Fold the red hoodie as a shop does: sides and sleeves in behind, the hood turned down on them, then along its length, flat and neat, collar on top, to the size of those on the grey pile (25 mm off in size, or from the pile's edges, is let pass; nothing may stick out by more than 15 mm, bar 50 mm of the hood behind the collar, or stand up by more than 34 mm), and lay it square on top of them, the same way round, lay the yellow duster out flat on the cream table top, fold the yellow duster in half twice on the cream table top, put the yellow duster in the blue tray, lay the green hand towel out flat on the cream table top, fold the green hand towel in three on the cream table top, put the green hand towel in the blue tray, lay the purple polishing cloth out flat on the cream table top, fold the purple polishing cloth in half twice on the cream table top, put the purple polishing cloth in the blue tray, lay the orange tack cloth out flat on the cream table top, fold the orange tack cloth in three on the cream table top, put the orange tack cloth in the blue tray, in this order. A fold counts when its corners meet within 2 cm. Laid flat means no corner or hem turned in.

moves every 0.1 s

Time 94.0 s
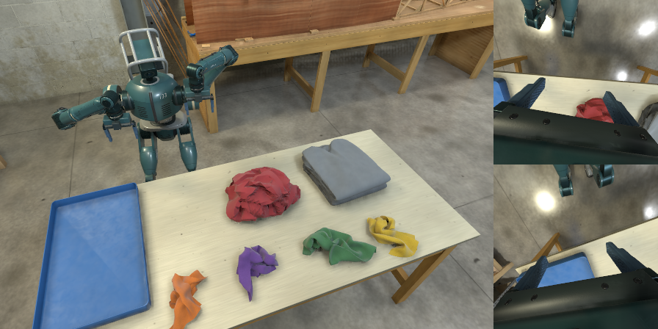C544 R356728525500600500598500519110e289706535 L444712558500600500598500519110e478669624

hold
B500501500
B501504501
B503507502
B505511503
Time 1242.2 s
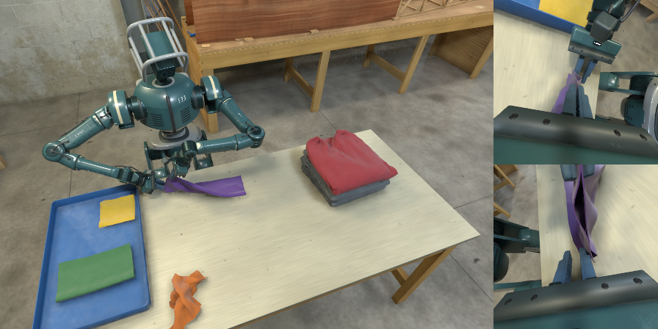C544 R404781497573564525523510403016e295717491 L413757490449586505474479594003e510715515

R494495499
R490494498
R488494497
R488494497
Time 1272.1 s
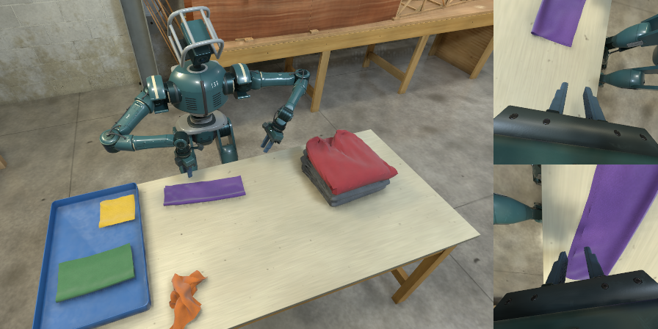C544 R429767505500600500565500424032e352711503 L523754537456588485470500595030e574697615

R473505494500516500500
R473505493500516501500
R472505493500517500496
R469511493499517500500
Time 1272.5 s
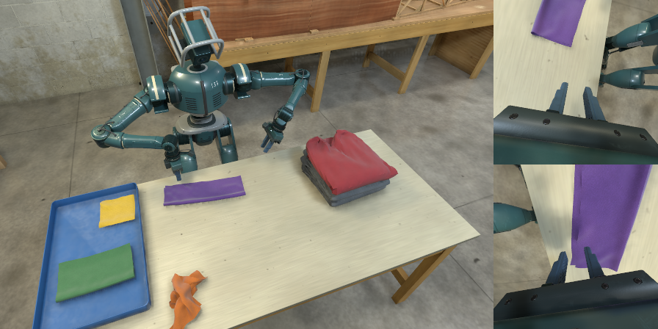C544 R415769501500600500540500408030e341710511 L523754537455588485470500595030e574697615

R468518494498516500500
R469521494498516500500
R471520494498516499500
R482512496499510500500
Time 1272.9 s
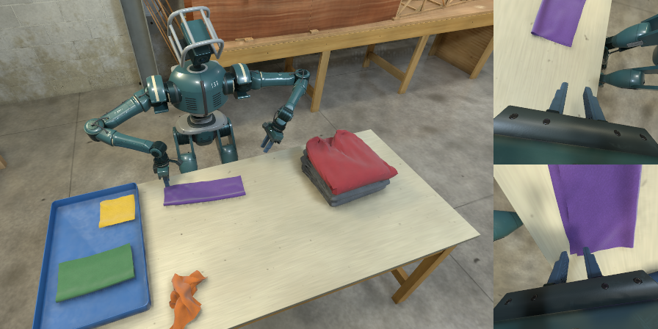C544 R403777499500600498519497402028e330709520 L523754537456588485470500595030e574697615

hold
hold
hold
R502502497
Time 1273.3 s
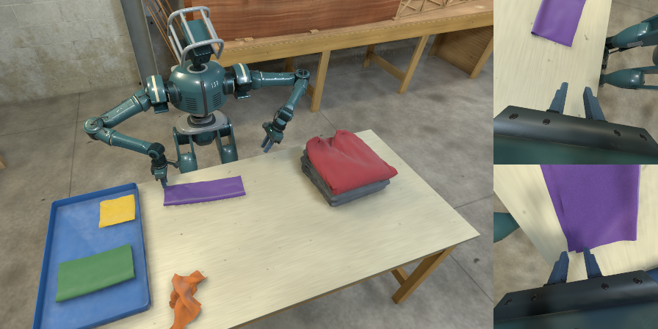C544 R400779498500600497513497401028e330709521 L523754537456588485470500595030e575697615

R504505494
R504506492500500499500
R503507493
R502508496
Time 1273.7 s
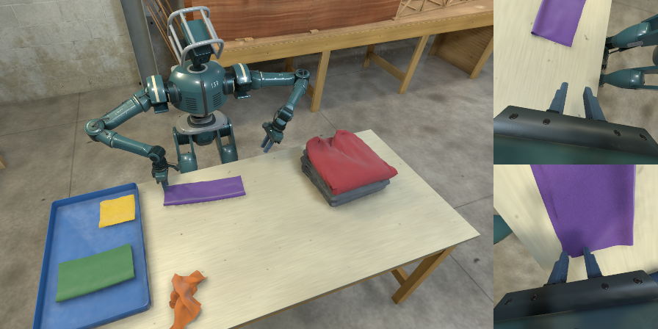C544 R402781495501600497513497401028e331711519 L523754537456588485470500595030e574697614

R502509498
R501506499
hold
hold
hold
